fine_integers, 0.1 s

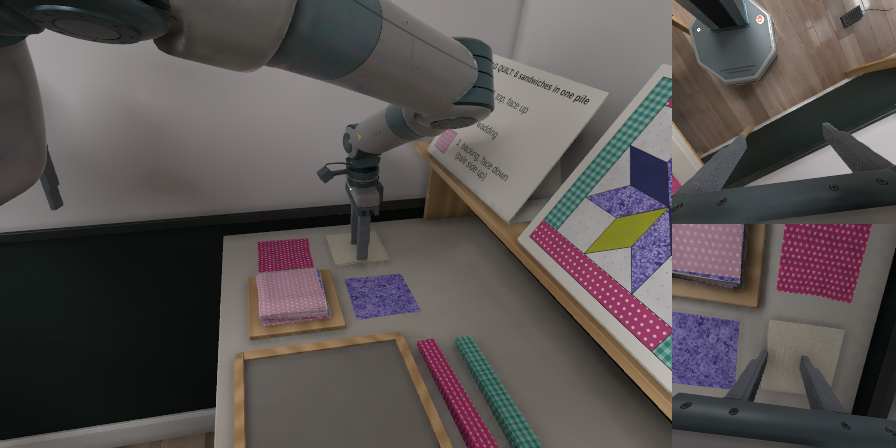R 640 -364 27, 0 0 -100, 95 32 0, 54. L 443 276 193, 0 0 -100, 0 100 0, 128. Base. Camera -222 -438 598, 85 13 -51, 15 -99 1
64006,-36397,2671,-18243,-25554,-43,5446,44293,27636,19341,4,-31402,1,12800,0,0,0

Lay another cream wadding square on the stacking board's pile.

63994,-36446,2282,-18272,-25599,-55,5446,44282,27635,19347,3,-31411,6,12800,0,3,5
